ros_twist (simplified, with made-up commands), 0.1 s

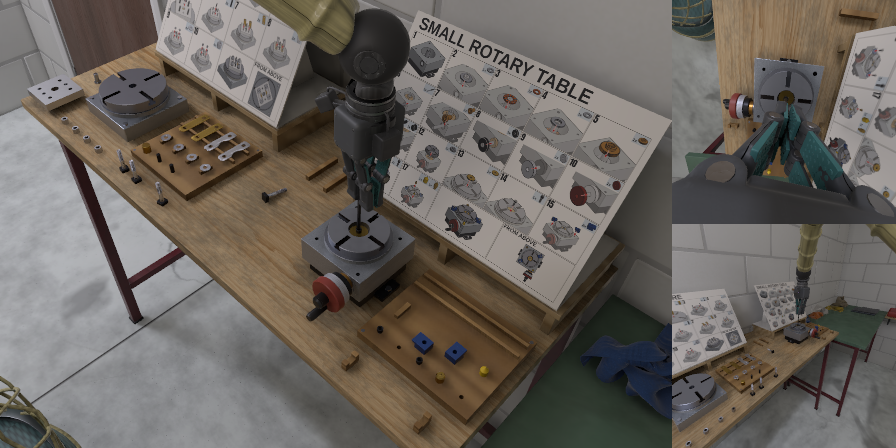R 709 -550 1047, 0 0 -100, 97 -25 -1, 4. Base. Camera 181 -946 1650, 53 45 -71, 65 -76 0

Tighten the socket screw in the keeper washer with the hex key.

twist: {linear: {x: 0.002, y: -0.004, z: -0.005}, angular: {x: 0.00, y: 0.00, z: 0.00}}
gripper: {position: 0.000}
cmd_vel: {linear: {x: 0.000, y: 0.000}, angular: {z: 0.00}}
